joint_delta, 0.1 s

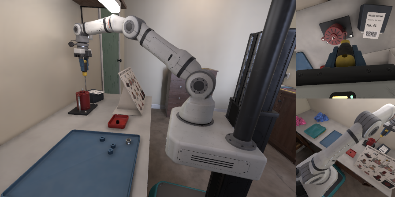R joints 14 52 44 0 84 -16, 748 -175 1045, 0 0 -100, 2 -100 0, 31. Torso joints 484. Base. Camera 156 613 1164, 19 -93 -31, -97 -22 6

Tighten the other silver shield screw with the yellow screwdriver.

R500509491499505650490 B500500500
